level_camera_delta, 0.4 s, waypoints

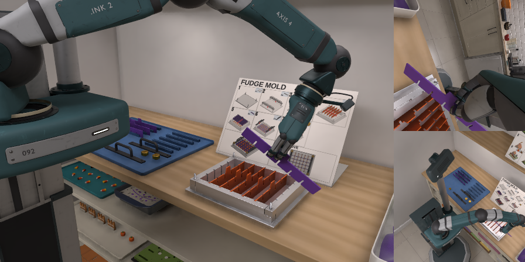R 190 289 686, -29 85 44, -52 25 -82, 0, tips 15 40 124, 24 54 125, 6 53 125. Base. Camera 1309, 0 33 95, 100 0 0

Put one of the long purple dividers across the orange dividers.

R480509562472510514500t501513495i499494498m500493496 B500500500
